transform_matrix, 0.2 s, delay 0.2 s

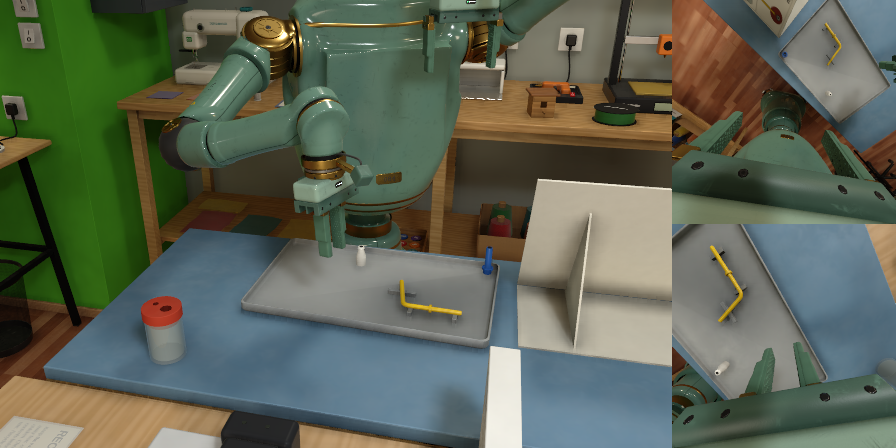R 504 -227 951, 8 6 -100, 64 -77 1, 27. L 342 59 1194, 0 0 -100, 0 -100 0, 110. Base. Camera 1391 -465 1421, -87 24 -43, 27 96 -1
right matrix: 0.763 0.641 0.080 0.504 0.639 -0.767 0.057 -0.227 0.098 0.008 -0.995 0.951; gripper: 0.027
left matrix: 1.000 0.001 -0.002 0.342 0.001 -1.000 0.002 0.059 -0.002 -0.002 -1.000 1.194; gripper: 0.110
base: 0.000 0.000 0.000

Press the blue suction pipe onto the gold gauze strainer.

right matrix: 0.801 0.597 0.052 0.491 0.596 -0.803 0.033 -0.118 0.061 0.004 -0.998 0.947; gripper: 0.032
left matrix: 1.000 0.001 -0.001 0.343 0.001 -1.000 0.000 0.059 -0.001 0.000 -1.000 1.194
